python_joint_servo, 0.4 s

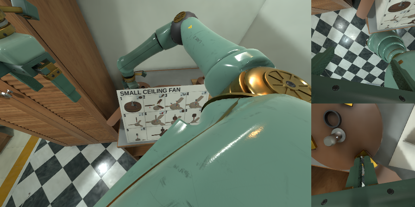R joints 101 37 -128 84 117 -65 164, 516 -269 891, 0 0 -100, -97 24 0, 7. L joints 120 12 -89 92 153 -117 58, 404 -3 1208, 0 0 -100, -89 -46 0, 110. Torso joints 370. Base. Head -46 54. Camera 106 -52 1396, 40 -42 -81, -72 -70 0
right.servo_j([1.763, 0.644, -2.241, 1.464, 2.048, -1.142, 2.870])
right.gripper.move(0.007)
left.servo_j([2.095, 0.202, -1.549, 1.611, 2.677, -2.038, 1.016])
left.gripper.move(0.110)
torso.move(0.370)
base.move(0.000, 0.000, 0.000)
head.move(-0.800, 0.950)

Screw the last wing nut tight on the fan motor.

right.servo_j([1.763, 0.648, -2.236, 1.467, 2.048, -1.147, 2.847])
right.gripper.move(0.040)
